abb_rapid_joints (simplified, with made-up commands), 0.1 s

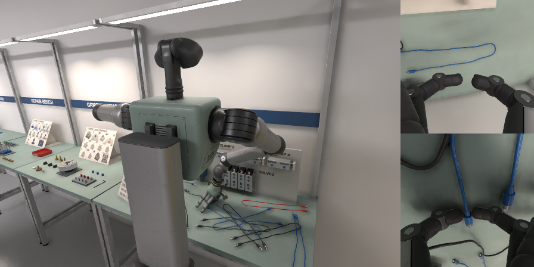R joints 63 16 -110 92 -46 -24 -2, 392 41 2, 3 26 -97, -94 34 6, 10, tips 0 -14 128, 23 99 132, 0 13 131, -23 99 133. L joints 79 79 -91 98 -75 -3 -2, 457 501 202, 6 -3 -100, 34 94 0, 11, tips 0 15 129, 23 -101 130, 0 -14 131, -23 -101 130. Torso joints 923. Base. Camera -594 -458 793, 83 47 -31, 48 -88 -5
T_ROB_R: MoveAbsJ [63.0,15.6,-110.2,91.9,-46.3,-23.9,-2.2], v10, fine, tool0;
T_ROB_R: g_MoveTo 9.5;
T_ROB_R: Set_thumb [0.0,-14.0,128.4];
T_ROB_R: Set_index [23.0,98.8,132.1];
T_ROB_R: Set_middle [0.0,13.3,130.7];
T_ROB_R: Set_ring [-23.0,98.8,132.6];
T_ROB_L: MoveAbsJ [79.5,79.2,-90.9,97.8,-75.1,-3.4,-1.8], v10, fine, tool0;
T_ROB_L: g_MoveTo 11.0;
T_ROB_L: Set_thumb [0.0,15.1,128.8];
T_ROB_L: Set_index [23.0,-101.3,130.4];
T_ROB_L: Set_middle [0.0,-13.6,130.7];
T_ROB_L: Set_ring [-23.0,-101.2,130.5];
Set_torso [922.7];
Set_base [0.0,0.0,0.0];

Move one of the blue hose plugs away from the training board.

T_ROB_R: MoveAbsJ [62.8,15.7,-110.4,92.2,-45.9,-24.8,-2.2], v20, fine, tool0;
T_ROB_R: g_MoveTo 13.3;
T_ROB_R: Set_thumb [0.0,-16.5,129.2];
T_ROB_R: Set_index [23.0,105.8,126.1];
T_ROB_R: Set_middle [0.0,14.4,130.5];
T_ROB_R: Set_ring [-23.0,102.3,129.1];
T_ROB_L: MoveAbsJ [79.5,79.1,-90.9,97.8,-75.1,-3.4,-1.7], v10, fine, tool0;
T_ROB_L: g_MoveTo 11.2;
T_ROB_L: Set_thumb [0.0,15.6,129.0];
T_ROB_L: Set_index [23.0,-102.8,129.4];
T_ROB_L: Set_middle [0.0,-14.1,130.8];
T_ROB_L: Set_ring [-23.0,-103.1,129.4];
Set_base [-0.1,0.0,0.0];
